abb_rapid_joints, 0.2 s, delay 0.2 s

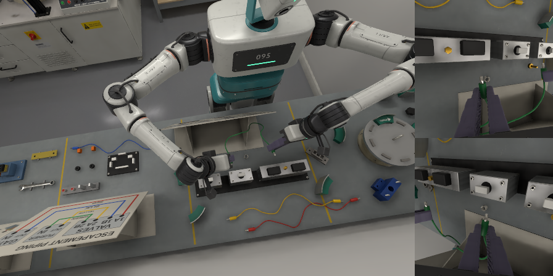R joints 104 50 -109 93 -45 76 -144, 421 -156 154, -29 51 -81, -12 -86 -50, 11. L joints 108 36 -106 112 -68 56 -102, 403 19 157, -2 -43 -90, 17 -89 42, 11. Torso joints 387. Base. Camera 624 -224 894, -38 -1 -93, 14 99 -6
T_ROB_R: MoveAbsJ [103.7,50.3,-108.8,93.2,-45.1,76.3,-144.3], vmax, fine, tool0;
T_ROB_R: g_MoveTo 11.4;
T_ROB_L: MoveAbsJ [108.5,35.7,-106.3,111.6,-67.6,56.1,-101.9], vmax, fine, tool0;
T_ROB_L: g_MoveTo 11.5;
Set_torso [387.2];
Set_base [0.0,0.0,0.0];

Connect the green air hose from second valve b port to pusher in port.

T_ROB_R: MoveAbsJ [99.1,53.9,-112.5,102.7,-54.9,60.4,-146.9], vmax, fine, tool0;
T_ROB_R: g_MoveTo 0.0;
T_ROB_L: MoveAbsJ [100.5,31.0,-110.0,107.0,-72.6,50.6,-109.8], vmax, fine, tool0;
T_ROB_L: g_MoveTo 0.0;
Set_base [-0.2,0.0,0.0];
